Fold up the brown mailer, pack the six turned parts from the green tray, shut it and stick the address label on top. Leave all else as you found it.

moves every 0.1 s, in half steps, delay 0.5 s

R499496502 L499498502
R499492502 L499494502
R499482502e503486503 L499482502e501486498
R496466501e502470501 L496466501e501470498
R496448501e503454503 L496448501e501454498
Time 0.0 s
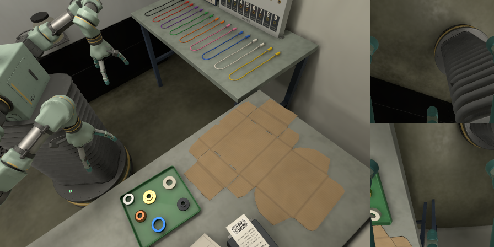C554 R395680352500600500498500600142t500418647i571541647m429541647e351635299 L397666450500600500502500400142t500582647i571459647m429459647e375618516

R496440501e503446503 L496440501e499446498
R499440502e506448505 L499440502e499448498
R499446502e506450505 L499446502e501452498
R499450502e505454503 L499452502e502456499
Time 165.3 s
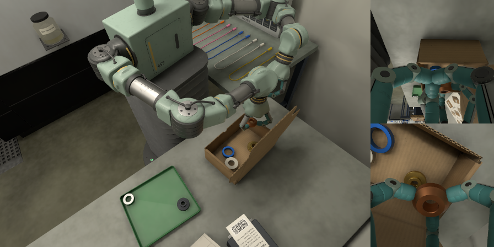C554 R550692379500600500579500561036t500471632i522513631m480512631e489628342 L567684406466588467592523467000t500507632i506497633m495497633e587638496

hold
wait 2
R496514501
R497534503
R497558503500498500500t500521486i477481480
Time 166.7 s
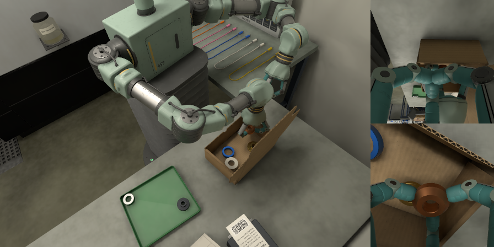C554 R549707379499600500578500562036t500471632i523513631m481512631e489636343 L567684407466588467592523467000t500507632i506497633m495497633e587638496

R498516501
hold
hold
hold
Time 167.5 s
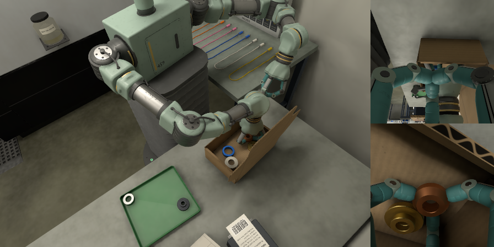C554 R549720379500600500578500562036t500471632i523513631m481512631e488646346 L567684406466588467592523467000t500507632i506497633m495497633e587638496

R498478501t500498504i502501499m498501499
R498470501t500498505i502501499m498501499
R498448501t500499502
R498424501t500502498
R498398499t500504496i501501500
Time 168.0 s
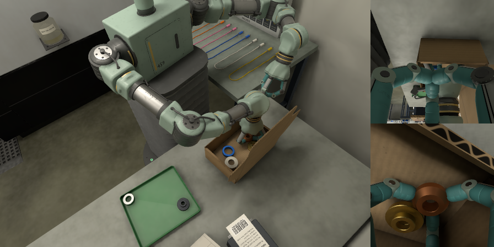C554 R549719379500600500578500562039t500469632i524513632m479513633e488645346 L567684406466588467592523467000t500507632i506497633m495497633e587638496

R493388496t500502497i503502502m496502500
R476396482t500499499m494503502
R459414466i502502502
R435440442t500498501
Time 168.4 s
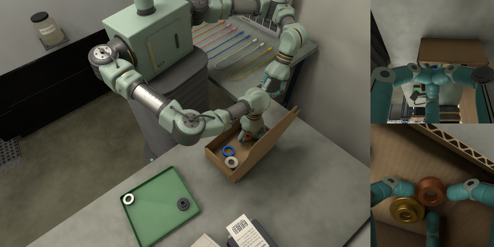C554 R549713379500600500578500562043t500467637i526514631m478514632e489640344 L567684407466588467592523467000t500507632i506497633m495497633e587638496

R417460427t500498501i501501501
R406474417500502500500m499500501
R404476416
R404476418
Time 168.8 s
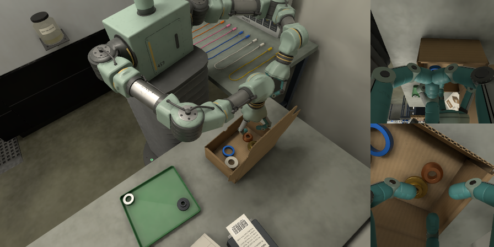C554 R548696378500600500578500562045t500469633i528515633m475515632e488630341 L567684407466588467592523467000t500507632i506497633m495497633e587638496

R404476418
R404482418
R404490418501502502500
R406506417
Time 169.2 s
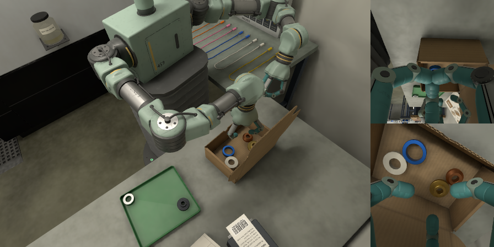C554 R535688366500600500578500562050t500467634i529517634m472517634e475624329 L567684406466588467592523467000t500507632i506497633m495497633e587638496

R406520417
R407532419
R407536419
R407538421
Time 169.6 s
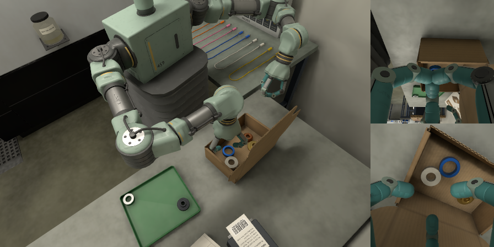C554 R516684349501600500579500562051t500466634i529517634m471517635e450621315 L567684407466588467592523467000t500507632i506497633m495497633e587638496

R409538419
R409536421500502500500
R412534424
R430528440
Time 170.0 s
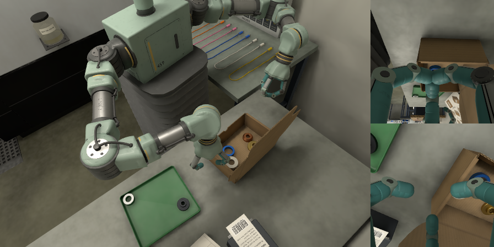C554 R501687335500600500579500561051t500466634i529517634m471517635e435622312 L567684406466588467592523467000t500507632i506497633m495497633e587638496

R449518457
R473510479
hold
R498498501
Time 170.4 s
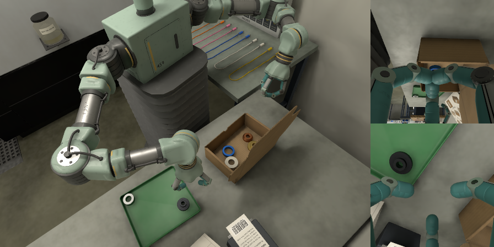C554 R483695319500600501580500561051t500466634i529517634m471517635e411626311 L567684406466588467592523467000t500507632i506497633m495497633e587638496

hold
hold
hold
hold
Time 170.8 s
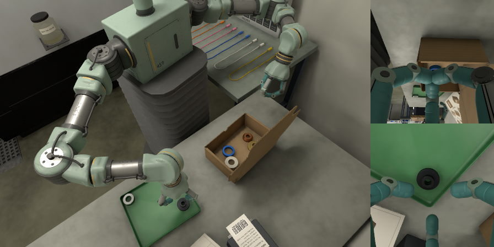C554 R474699311500600501580500560051t500466634i529517634m471517635e405626312 L567684406466588468592523467000t500507632i506497633m495497633e587638496

hold
R501496502
hold
R501498502
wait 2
R501512498t500497504i504502505m496502505
R503528495t500496505
R508550491m497502504
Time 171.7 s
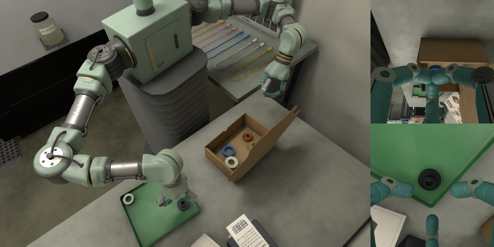C554 R475698311500600500580500560051t500466634i529517634m471517635e405626312 L567684406466588468592523467000t500507632i506497633m495497633e587638496

R507562489e523528499
R507562489i500500501
R504552493498502499500
R501542498
R498536501t500499500
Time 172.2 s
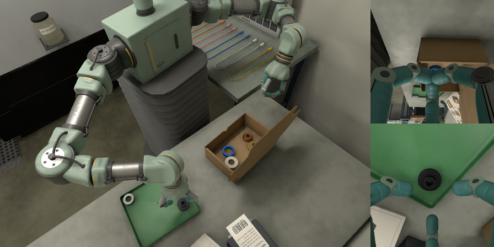C554 R475701311500600500580500560057t500464638i532518638m468518638e406627312 L567684406466588467592523467000t500507632i506497633m495497633e587638496

R499528502500500500500
R499520502
R498510501
hold
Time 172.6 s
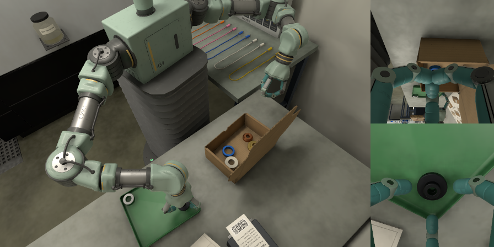C554 R477713309500600500580500560060t500463639i533519640m467519640e409634312 L567684406466588468592523467000t500507632i506497633m495497633e587638496

hold
R498510501t500502499i496498495m504498495
R498516501t500505494i495498494m504497494
R499516502t500505495i496498494m504498494
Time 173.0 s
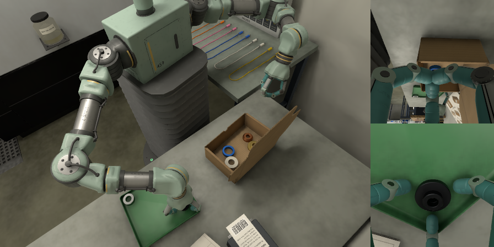C554 R477718309500600500580500560060t500462639i533519640m467519640e410636312 L567684406466588467592523467000t500507632i506497633m495497633e587638496

Ri496498497m504498497
Ri496497499m504498499
Rt500501500i496497500m504498500
Rt500502500i501500500m505497500
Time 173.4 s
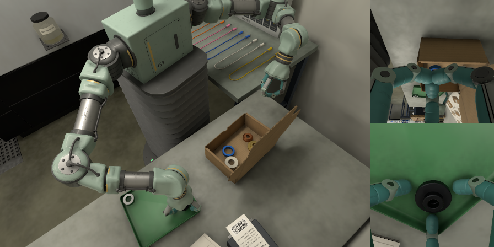C554 R476719308500600499580501559054t500463637i530517636m470517636e410636312 L567684407466588467592523467000t500507632i506497633m495497633e587638496

Rt500503500m500500499
Rt500504500m500501500
Ri493497498m506497498
Rt500511496i482490491m517490491
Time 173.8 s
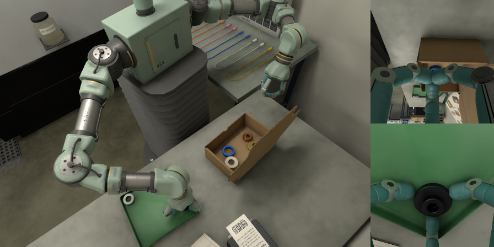C554 R477720308500600500580501560046t500467633i526515633m474515633e411637313 L567684406466588468592523467000t500507632i506497633m495497633e587638496

Rt500518491i473485482m526484481
Rt500520489i473485479m527484478
Rm527485479
Ri473486480
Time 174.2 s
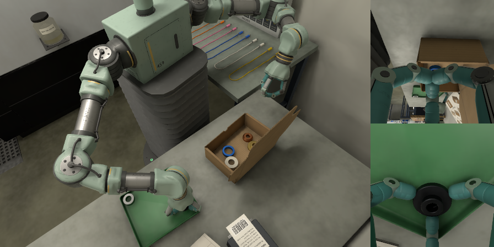C554 R477720308500600500580500560044t500470633i527515632m475515632e410637313 L567684406466588467592523467000t500507632i506497633m495497633e587638496

hold
R499496502
R499490502
R499476502
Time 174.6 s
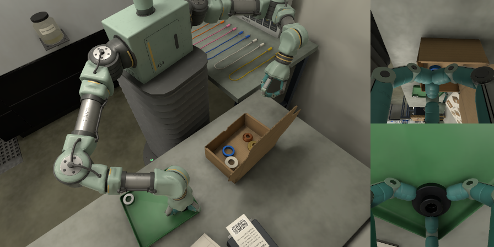C554 R477720308500600500580500560040t500471632i525513631m477513632e410637313 L567684406466588468592523467000t500507632i506497633m495497633e587638496

R499460502
R504440505500498500500
R512430513500496500500
R535426527500492500500
R557430543500486500500
R578434558500482500500
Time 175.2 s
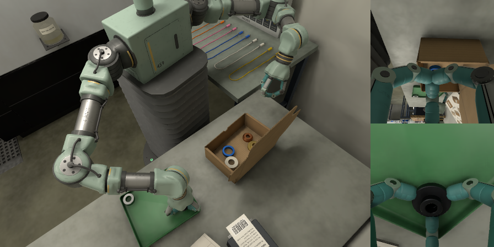C554 R477718308500600500580500560040t500471632i525513631m477513632e410636312 L567684406466588468592523467000t500507632i506497633m495497633e587638496

R586438564500480500500e593466495
R590438569500480500500e598468500
R588440570500478500500e600470506
R588446570500478500500e602476511
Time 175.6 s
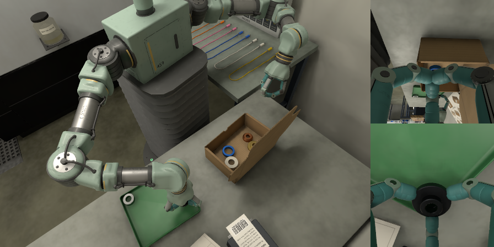C554 R479708310500600500579500561039t500471632i525513631m477513632e411631312 L567684406466588468592523467000t500507632i506497633m495497633e587638496

R590456569500478500500e608476518
R594474570500478500500
R597488573500478500500
R598502575500476500500
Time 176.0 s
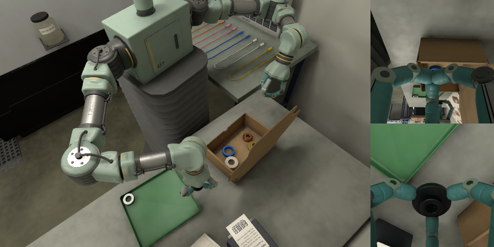C554 R496696323500600500570500572039t500471632i525513631m477513632e430624311 L567684406466588468592523467000t500507632i506497633m495497633e587638496

R598508575501476498500
R595512574501476498500
R592510569499478498500
R574508557500482500500
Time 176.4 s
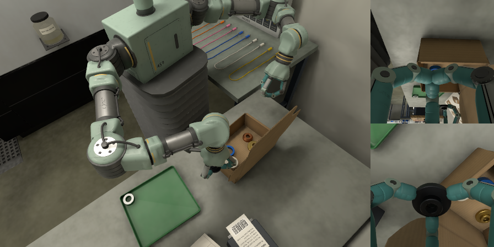C554 R511689334500600500560501580039t500471632i525513631m477513631e444621313 L567684406466588468592523467000t500507632i506497633m495497633e587638496

R553504543499488498500
R526502524t500520489m526485481
R509498508499498498500
hold
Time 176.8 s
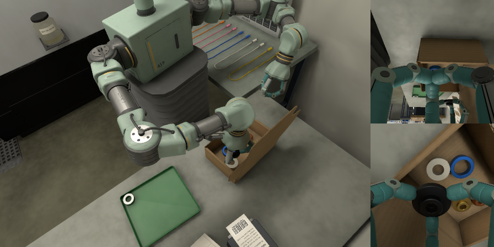C554 R529691347500600500548500588039t500471632i525513631m477513631e464622322 L567684406466588467592523467000t500507632i506497633m495497633e587638496

hold
hold
hold
hold
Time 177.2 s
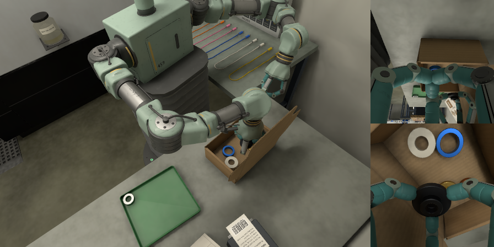C554 R541693356500600500540500592039t500471632i525513631m477513632e476624329 L567684407466588467592523467000t500507632i506497633m495497633e587638496

hold
R494498500
hold
hold
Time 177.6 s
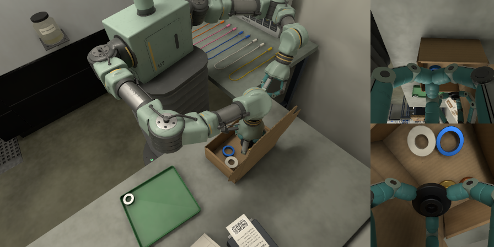C554 R541692356500600500540500592039t500471632i525513631m477513632e476623329 L567684406466588467592523467000t500507632i506497633m495497633e587638496

R498496501
hold
hold
R497512503500498500500
R495532506
